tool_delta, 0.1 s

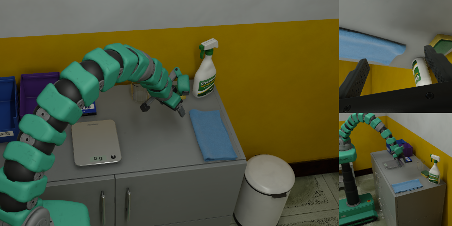R 104 1246 1343, 31 88 37, -76 0 65, 86. Camera 1394, 5 69 72, 100 -8 0

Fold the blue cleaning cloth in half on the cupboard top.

R527511471500509499503
